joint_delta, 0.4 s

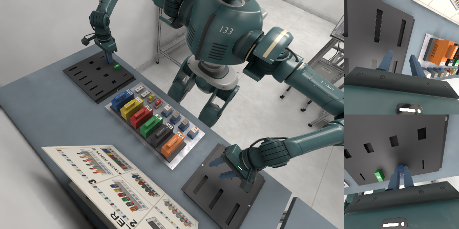R joints 92 93 -105 124 82 -79 31, 315 -403 20, 0 0 -100, 0 -100 0, 12. L joints 79 86 -86 118 -85 61 -149, 408 330 62, 26 -33 -91, 0 -94 34, 46. Torso joints 381. Base. Camera 689 272 668, -46 -29 -84, -66 74 11

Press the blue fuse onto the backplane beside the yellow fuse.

R531492557530546425531488 L501500501500501502500500 B500500500
